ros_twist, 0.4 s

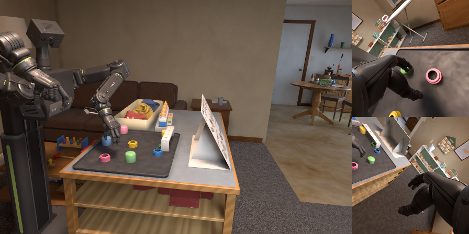R 384 -474 332, 0 0 -100, 96 29 0, 56, tips 13 5 105, 20 74 105, 5 74 105, -9 34 55, -18 33 50. L 430 -121 90, 0 1 -100, -83 56 0, 63, tips 13 -2 104, 20 -77 105, 5 -77 105, -8 -34 55, -18 -33 50. Base. Camera 839 -1154 521, -10 96 -27, 99 11 4

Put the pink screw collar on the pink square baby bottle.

right_twist: {linear: {x: 0.000, y: 0.000, z: 0.000}, angular: {x: 0.00, y: 0.00, z: 0.00}}
right_gripper: {position: 0.056}
right_thumb: {thumb_x: 0.000, thumb_y: 0.000, thumb_z: 0.000}
right_index: {index_x: 0.000, index_y: 0.000, index_z: 0.000}
right_middle: {middle_x: 0.000, middle_y: 0.000, middle_z: 0.000}
right_ring: {ring_x: 0.000, ring_y: 0.000, ring_z: 0.000}
right_little: {little_x: 0.000, little_y: 0.000, little_z: 0.000}
left_twist: {linear: {x: -0.020, y: -0.048, z: -0.050}, angular: {x: 0.00, y: 0.00, z: 0.05}}
left_gripper: {position: 0.063}
left_thumb: {thumb_x: 0.000, thumb_y: 0.000, thumb_z: 0.000}
left_index: {index_x: 0.000, index_y: 0.000, index_z: 0.000}
left_middle: {middle_x: 0.000, middle_y: 0.000, middle_z: 0.000}
left_ring: {ring_x: 0.000, ring_y: 0.000, ring_z: 0.000}
left_little: {little_x: 0.000, little_y: 0.000, little_z: 0.000}
cmd_vel: {linear: {x: 0.000, y: 0.000}, angular: {z: 0.000}}
